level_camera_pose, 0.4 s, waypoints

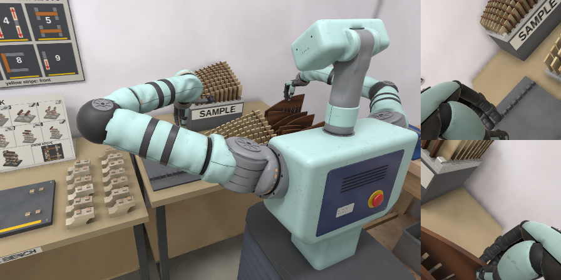R 402 488 1218, -1 100 4, -35 -5 93, 2, tips 12 32 105, 18 46 106, 4 47 106. L -82 437 814, 0 100 1, 40 1 -92, 12, tips 13 -27 105, 18 -51 105, 3 -52 105. Base. Camera 658, 2 52 85, 100 -4 0
R600622554499600504465495593002t500500500i500500500m500500500 L479609453500600501540501408012t500500500i500500500m500500500 B500500500

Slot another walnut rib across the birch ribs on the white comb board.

R598596552498600504457496590000t501509497i499495498m500496498
